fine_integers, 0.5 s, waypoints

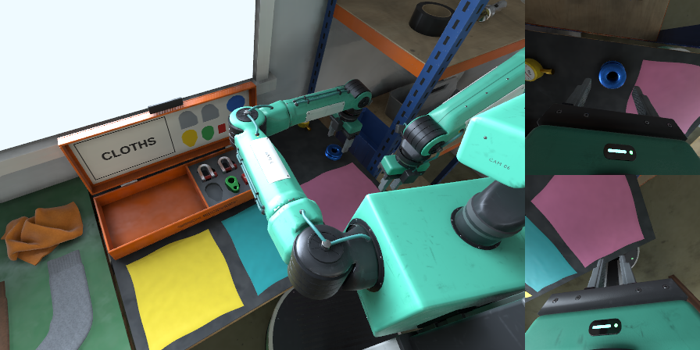R 300 -68 167, 0 0 -100, -1 -100 0, 27. L 572 -37 77, 0 0 -100, -96 -27 0, 78. Base. Camera -92 422 842, 58 -16 -80, -19 -98 6
29994,-6786,16739,-31375,90,53,2709,57159,-3679,7727,-24986,19039,-21,7820,0,0,0

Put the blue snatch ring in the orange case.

30010,-6797,16735,-31386,91,50,2709,57330,-3854,2727,-24991,19045,17,7618,4,-2,1
